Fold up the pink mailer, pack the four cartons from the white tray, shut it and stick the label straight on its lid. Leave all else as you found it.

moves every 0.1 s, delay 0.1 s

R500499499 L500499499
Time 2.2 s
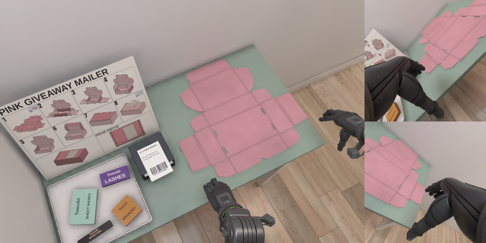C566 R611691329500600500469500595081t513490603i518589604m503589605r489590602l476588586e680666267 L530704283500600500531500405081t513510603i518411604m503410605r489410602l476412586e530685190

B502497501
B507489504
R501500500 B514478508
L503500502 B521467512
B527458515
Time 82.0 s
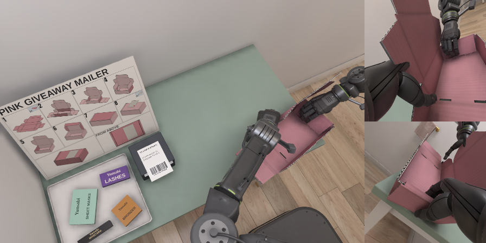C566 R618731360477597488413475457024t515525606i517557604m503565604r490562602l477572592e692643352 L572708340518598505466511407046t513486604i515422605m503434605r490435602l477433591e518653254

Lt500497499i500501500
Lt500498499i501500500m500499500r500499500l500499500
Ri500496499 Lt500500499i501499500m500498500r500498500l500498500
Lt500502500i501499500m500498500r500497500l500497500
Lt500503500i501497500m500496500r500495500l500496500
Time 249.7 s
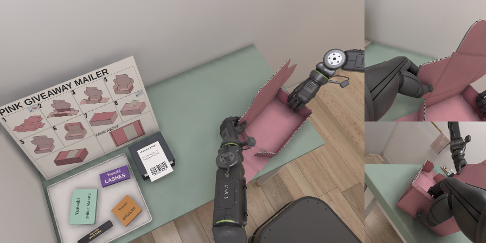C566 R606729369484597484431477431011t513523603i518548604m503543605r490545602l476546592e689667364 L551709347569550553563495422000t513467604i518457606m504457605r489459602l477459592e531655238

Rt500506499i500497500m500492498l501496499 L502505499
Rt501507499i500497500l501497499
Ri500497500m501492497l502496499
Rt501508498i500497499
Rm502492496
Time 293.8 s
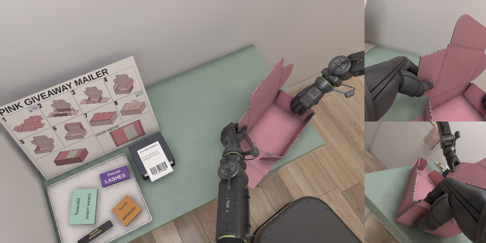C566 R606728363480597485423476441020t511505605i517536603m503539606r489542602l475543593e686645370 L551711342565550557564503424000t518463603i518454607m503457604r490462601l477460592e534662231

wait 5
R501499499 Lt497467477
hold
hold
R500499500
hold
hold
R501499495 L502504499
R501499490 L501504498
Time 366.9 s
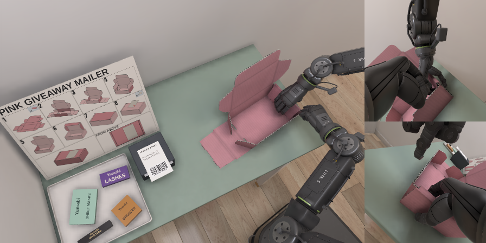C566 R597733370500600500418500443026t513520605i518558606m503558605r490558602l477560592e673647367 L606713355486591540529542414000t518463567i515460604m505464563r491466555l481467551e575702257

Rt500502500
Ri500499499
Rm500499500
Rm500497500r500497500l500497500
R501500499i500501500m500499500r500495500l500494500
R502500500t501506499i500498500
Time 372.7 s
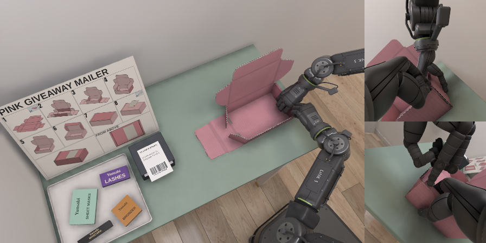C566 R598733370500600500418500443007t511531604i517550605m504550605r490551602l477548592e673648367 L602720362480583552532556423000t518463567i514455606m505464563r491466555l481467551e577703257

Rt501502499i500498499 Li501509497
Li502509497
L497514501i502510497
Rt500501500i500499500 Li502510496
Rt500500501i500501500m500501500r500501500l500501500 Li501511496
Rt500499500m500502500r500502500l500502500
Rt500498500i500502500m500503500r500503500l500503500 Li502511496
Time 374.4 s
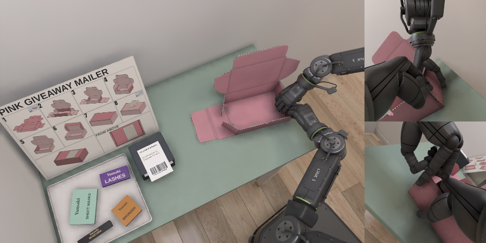C566 R598734371500600499418500443015t512527605i518556605m504552604r490554602l477552592e673647367 L601724363480584550532554422000t518463568i516469600m505464563r491466555l481467551e578704257

R501498498t501506500i500499500m500497501r500495500l499495500 L500493497i501502499
R501498499i500499500m500496501r500495500 L500489498i500501500
Rt500505500i500499500m500499500r500495500l500495500 L501486498i499498501
Rt500505500r500495500l500496500 L503486497i499498501
Rt501504498i500497499m500498499r500498500l500502500 L505486491i499499501
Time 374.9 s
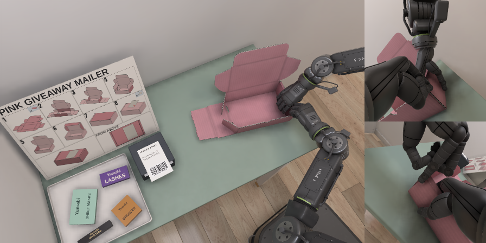C566 R598733371500600500418500443009t512532605i518556606m504550606r490549602l476547592e673647368 L601720362480584550532554422000t518464568i516468601m505464563r491466555l481467551e577703257

Rt501507497i500494499m500496499 L506486485i499495502e496500495
Rm500495498 L507486480e495500492
Rt500507498i500495499r500499500l501500500 L507487478i500498501e497502491
L507491477e504506485
Rt500508497m500497499l500499500 L508495477e510510481
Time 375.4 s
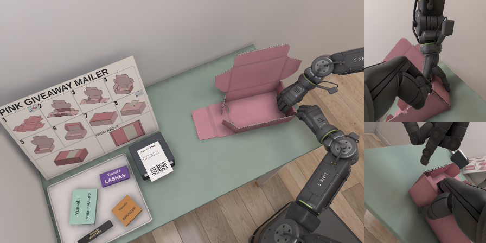C566 R598733371500600500418500443006t513533604i518555606m503549605r490546602l477548592e673647368 L604714356480584550532554422000t518464568i515463603m505464563r491466555l481467551e576704254

L506498483i499498501e510508485
hold
R500499499t500508497i500495499
hold
Rt500509497
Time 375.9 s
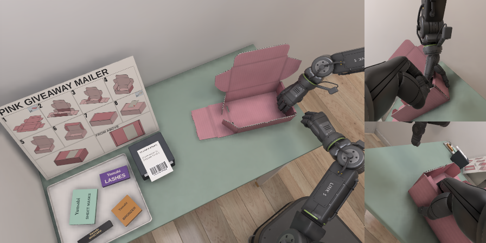C566 R598733371500600500418500443006t513533604i518555606m503549605r490546602l477547592e673647368 L606713350480584550532554422000t518463568i515461604m505464563r491466555l481467551e579706249

R500499498
R502499495500499500500
R504499492500497500500i500494498
R505499489500496500500m500496499
R505499489501496500500t500510497
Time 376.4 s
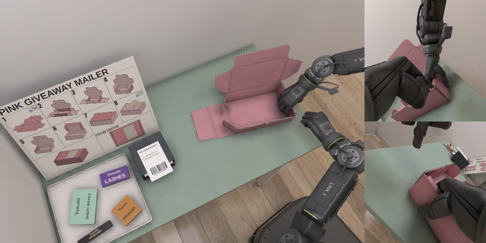C566 R599733370500600499419500442006t513534604i518554606m503549605r490546602l477547592e674646368 L606713350480584550532554422000t518463568i515461604m505464563r491466555l481467551e579706249

R503500492500497500500
hold
hold
hold
R499500500501508499500t500505498i500497499m500498499
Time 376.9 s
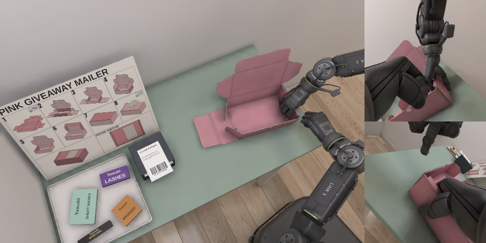C566 R600733367500600499421500439006t513533605i518554605m503549606r490546602l477547592e675646368 L606713350480584550532554422000t518463568i515461604m505464563r491466555l481467551e579706249

R497500501502516498500t500499500i500499500m500499500
R495500501503522497500i500501500m500501500r500501500l500501500
R495500502502522496500t500499500i500502500m500502500r500502500l500502500
R496500501501515498500
R499500501501508499500i500499500
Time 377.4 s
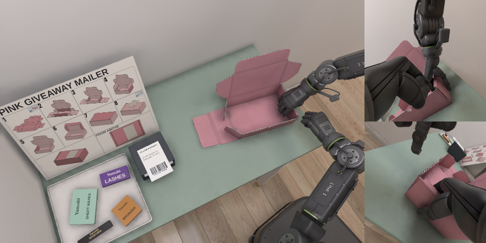C566 R599734368504600501409504458010t513530605i518555605m503550606r490548603l477548592e672641368 L606713350480584550532554422000t518463568i515461604m505464563r491466555l481467551e579706249

Ri500497500
Rt501503499i500496500
R500499499i500496500r500498499
hold
hold
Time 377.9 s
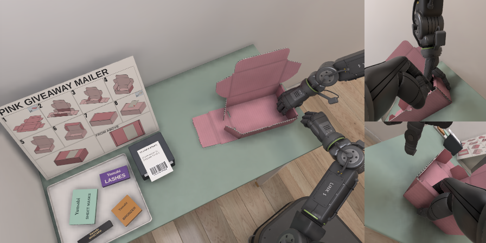C566 R598734368505600502407505464009t513530605i518551605m503551606r490549603l477549592e671639368 L606713350480584550532554422000t518463568i515461604m505464563r491466555l481467551e579706249

R500501499t500503499r501498499 L497501503500506500500
R500503499 L493502507499512500500
R501504499t500504499i500499500r500497499 L490503510499517500500
R501505499i500499500 L490503511499518500500
Ri500499500 L490503511500518500500
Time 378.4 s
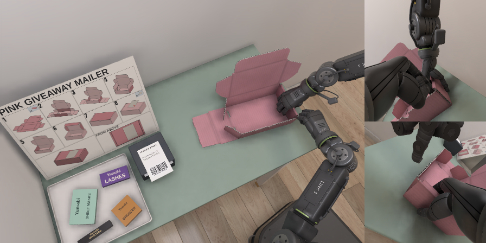C566 R598734368504600502407505464008t513530605i518550605m503551605r490548602l477549592e671640368 L604714353487585552521553418000t518463568i515461604m505464563r491466555l481467551e574704249

Rr500498500 L490503511500517500500
Rt501505499 L491504510500512499500
Rt501506499 L493505508
R502505499 L495505508
Rr500499500 L497505508
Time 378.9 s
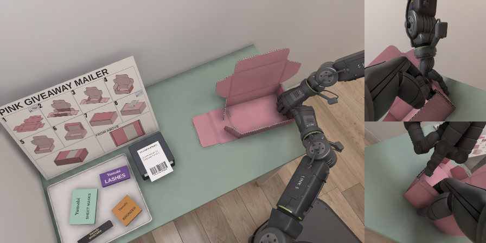C566 R598734368504600502407504464008t513530605i518550605m503550605r490547602l477549592e671640368 L601716357497585553505553415000t518463568i515461604m505464563r491466555l481467551e564698250

Rt501507498 L498503506
Rm500502501
Rr501499499
Rt501507498i499499500
hold
Rr500499499
Rt501508497 L499502500
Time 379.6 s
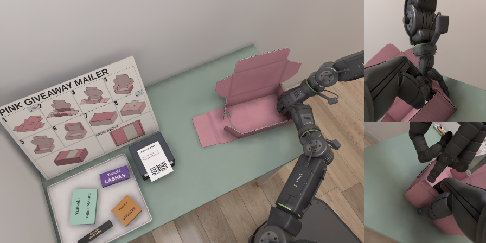C566 R598734368504600502407504464008t513530605i518550605m503551605r491548602l477549592e671640368 L600717359497585553505553415000t518463568i515461604m505464563r491466555l481467551e564698251

L499505500
Ri500499500 L499508499
L499509499
Rr500499500 L499510499
Rt501508498 L499512499i500498501
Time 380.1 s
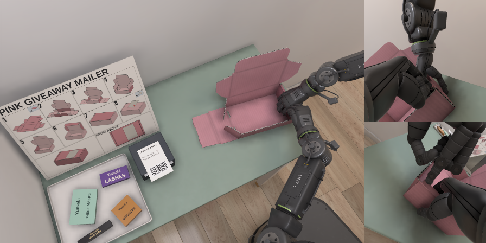C566 R598734368504600502407504464008t513530605i518550605m503551605r490548602l477549592e671640368 L600719359497584554505554416000t518463568i515461604m505464563r491466555l481467551e565699250

L499512500
Rt501509498
Rm500502502 L499511502498500501500
Li500502499
Rt502509497r499498500 Li500503499
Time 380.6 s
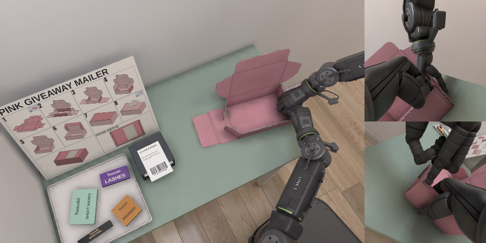C566 R598734368504600502407504465007t512531605i518550606m503551606r490548602l477549592e671640368 L600719358497584554505554416000t518463567i514457605m505464563r491466555l481467551e565699249

Rt502508497i501499500m500502501r499499500l500501500 Li500502499
R500504499t502501497i501503499m500507501r499506500l500507500
R500502499t502500497i501504499r500507499 Li500503499
R500501499t501499498i500505500r500506499 Li501507498
Rt500498499m501507501 Li501505499
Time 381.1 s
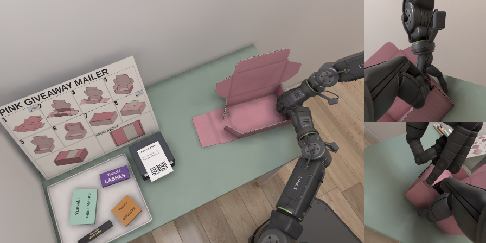C566 R599734368504600502407505464010t514530603i518553605m503553605r489553602l477555592e671640368 L600719358497584554505554416000t518463567i514457605m505464563r491466555l481467551e565699249

Rt500497500 L499510503
Rt499496501 L499508503
Rt499499501i499499500m500499500 L500507502i500503499e498498503
Rt500507499i499496499m499496499 L500506502
Rt501515495i499492497m500494498 L500505501
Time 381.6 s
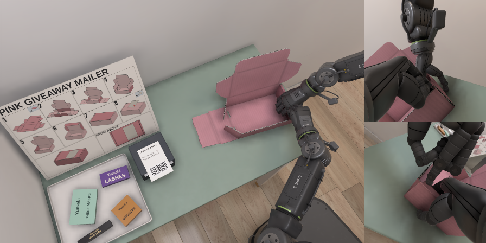C566 R598734368505600502407505464016t513527603i518554605m504556605r489555602l477556592e671640368 L599719359497584554505554416000t518463567i514460604m505464563r491466555l481467551e564699250

Rt502516494i500491497m500494498 L500505501
Rt501511496i500495499m500497499r500494500l500495500 L501504501499500500500
Rt501507498i500497499m500499500 L501503500
Rt500503499i500499500m500501501
Rt500501500i500501500
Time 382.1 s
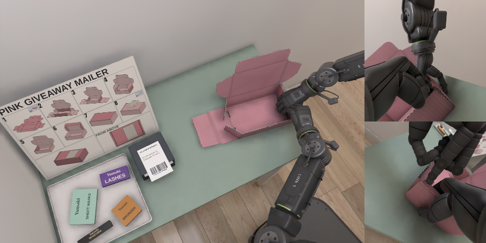C566 R599734368505600502407505464006t513531602i517550604m504551604r489550602l477552592e671640368 L600719359497585553505553415000t518463567i515461604m505464563r491466555l481467551e564698251

Rt500499501i500502501m500502501l500499500
Rt500498501i500502501 Li500499500
Rr500499500l500499500
Rr500498500l500499500
R500498500t500499501l500499500 Li500501500
R499496500t500498501
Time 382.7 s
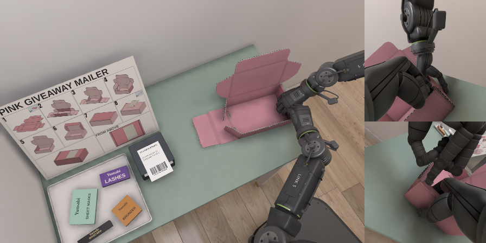C566 R598734368505600502407505464011t513529604i517551604m504553605r489549602l477550592e671640368 L599719359497585553505553415000t518463568i515461604m505464563r491466555l481467551e564698251

R499496500t500498500i500502500m500501500r501506500l500507500 Li500499500
Rt500498500l500507500
Rt500497500i500502500m500502500 Li500499500
Ri500501501m500501501r500502500 L500503500i499498501
Li499497501
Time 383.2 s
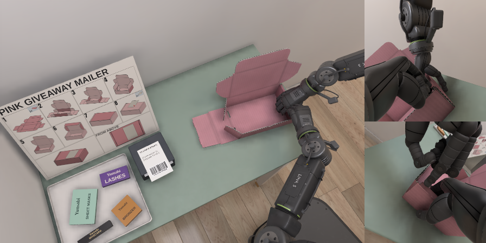C566 R598733368505600502407505464016t513525604i517554605m504554605r490554602l477557592e671639368 L600719359497585553505553415000t518463567i514460604m505464563r491466555l481467551e564698251

L500502501i500498501
Li500503499
R501499499 L500501500
Li500503499
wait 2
R500503499 Li500503499
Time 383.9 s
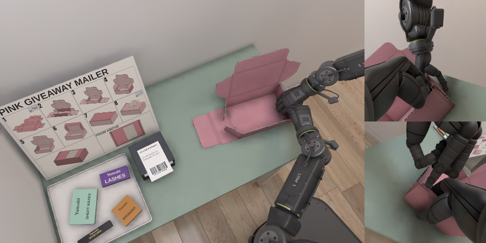C566 R598733368505600502407505464017t513524604i517554606m504554606r490555602l477557592e671639368 L599719359497585553505553415000t518463567i514459605m505464563r491466555l481467551e564698251

R500507498 L500502499
L500505498i501504499
R500504499 L500508497
R501504499 L500511497
Ri501502500 L499514498i501506498
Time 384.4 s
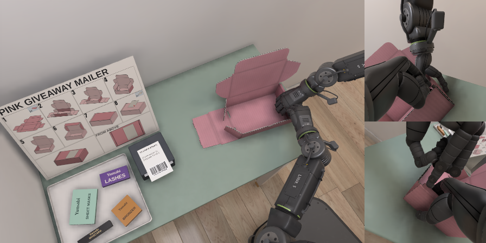C566 R598734368504600502407505464016t513524604i517553605m504553605r490555602l477557592e671640368 L599720359497584554505554416000t518463567i514456606m505464563r491466555l481467551e564698250

Ri501503500m500502500
hold
Ri501503501 L499512501i501509497
hold
Ri500504502m499502501 Li501510497
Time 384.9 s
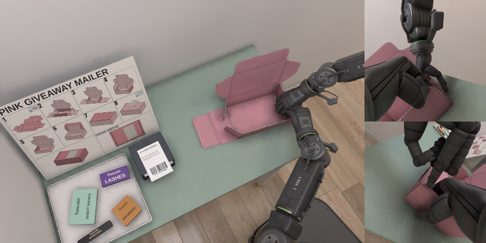C566 R598734368504600502407505464017t513524604i518553604m504554605r490555602l477557592e671640368 L600720358498584555505555416000t518463567i513454606m505464563r491466555l481467551e564699249

Li502514495
Li503515495
R501503500t500502500i500500501m500498500r500497500l500497500
R501500500t500504500i500496500m501495500r500495500l500495500 Li503516494
R501496501t500504500i500496500r500495500l500495500
Rt500499500i500495500m500495500r500495500l500495500 Li499516493
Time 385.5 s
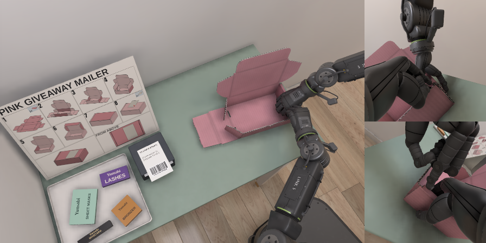C566 R598734368504600502407505464014t513525605i517551605m503551605r490551602l477553592e671640368 L599720358497584555505555417000t518463567i519454607m505464563r491466555l481467551e564699249

R501497501i500495500m500495500r500495500l500495500 Li496518493
Ri500495500m500495500r500495500l500495500 Li494517493
Ri500494500m500495500r500495500l500495500 Li495520492
Rt500503499i500497499m500499499r500494500l500494500 Li501519492
Rt500508498i500495497m500499498r500498499 Li505519492
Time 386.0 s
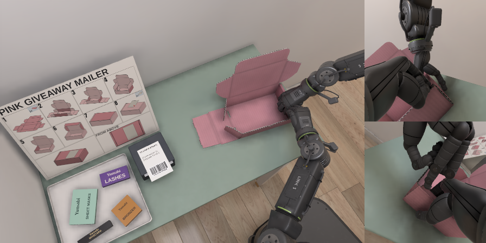C566 R598733368505600502407505464009t513524604i518546606m503546606r490545603l477545592e671639368 L600720359498584555505555417000t518463567i514456606m505464563r491466555l481467551e564699250

Rt501513497i500493497m500498498r500497498 Li505519491
Rt501513497i499492497m500497499r501496498 Li506519491
Rm500496499r501497499l501498499 Li506520491
Rt501509497i499493497m500497499 Li506519491
Rt500503499i500498499m500499499r500499499l500499500 Li506520491
Rt500499500i501501500m500501500r499500500l500501500 Li506521490
Rt500499500i501502500m500502500r499502500l500502500
Rt500498500i501502500m500503500r500502500l500502500 Li507522489
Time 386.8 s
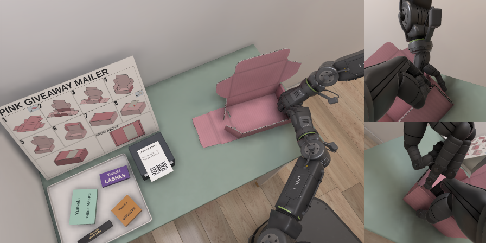C566 R598733368505600502407505464008t513526604i518547606m503546605r489545603l476543592e671639368 L600720359498584555505555416000t518463567i514456606m505464563r491466555l481467551e564699250

Rt500497500i500502500m500503500r500503500l500502500
Rt500496500i500505500m500506500r500506500l500505500 Li507523488
Rt500498500i500507500m500506500r500508499l500511500
Rt500501500i500505500 Li508523488
Rt500501500l501506499
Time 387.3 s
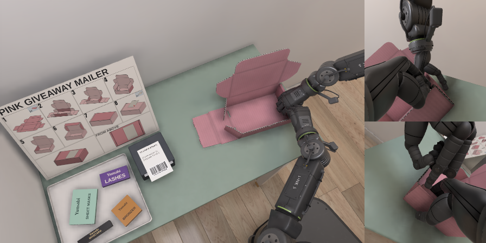C566 R598733368505600502407505464017t513523604i518552606m503553605r489552602l476550592e671639368 L599720359497584555505555417000t518463567i514457605m505464563r491466555l481467551e564699250

Rl501503499
R499500499 Li508523488
Li508524487
R499503499
R500506500
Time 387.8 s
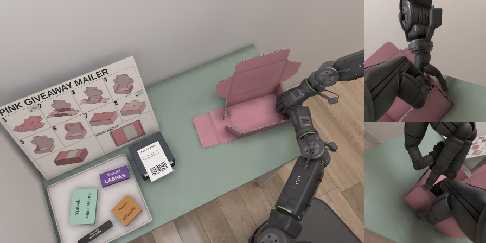C566 R598733368505600502407505464018t513524604i518555606m503554605r489555602l477557591e671639368 L599720359497584555505555417000t518463567i514457605m505464563r491466555l481467551e564699250

R500506500 L499510499i508525487
L499507499i509525486
R500503500i499501500 L499504500i509526486
L499501500
L500499499
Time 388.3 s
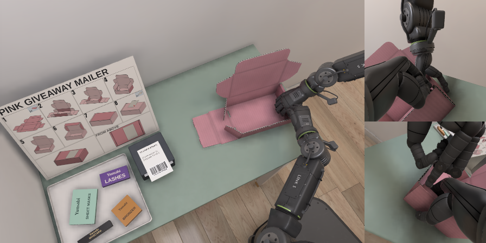C566 R598734368504600502407505464018t513524604i518554605m503554605r489555602l477557591e671640368 L599719359497584554505554416000t518463567i515463604m505464563r491466555l481467551e564698250

L500497499
L500495500i505510493
Ri500503501 L500496500i502505497
Rm501501501 Li498492504
Li497488506
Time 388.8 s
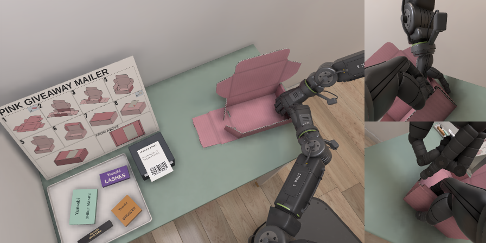C566 R598734368504600502407505464018t513523604i518553605m503554605r489555602l477557591e671640368 L599718359497585553505553415000t518465568i517472599m505464563r491466555l481467551e563698251

Ri500504501 Li498490504
R501502500t500502500i500500501m500498500r501498500l500498500 L500499499i499495502
R501500501t500505500i500497500m500495500r501496500l500496500 L500493496
R501497503500500500500i500496500r500496500 L499486493
R501496504500500501500t500501500i500498500m499500500r500495500l500495500 L499481491i500498501
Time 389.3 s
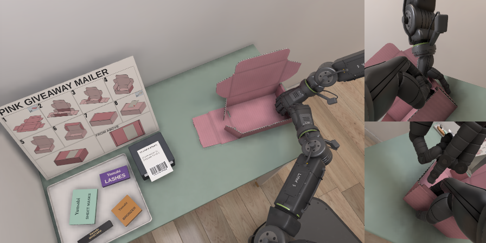C566 R598734368504600502407505464014t513525605i518553605m504551605r490552602l477554591e671640368 L599717359497585553505553415000t518463568i515461604m505464563r491466555l481467551e563698251

R500494503t501516494i499491497m500496498 L498479488
R500495501t503530486i499484493m500492496 L490477477497499497500e481488488
Rt505536478i499479490m501489495r500496500l499496500 L479475466494497493500e472482478
Rt505533480r501494498 L469475460492496491500e466476471
Rt505531481i499479490r501493497l500497500 L463477460492496490500e465473467
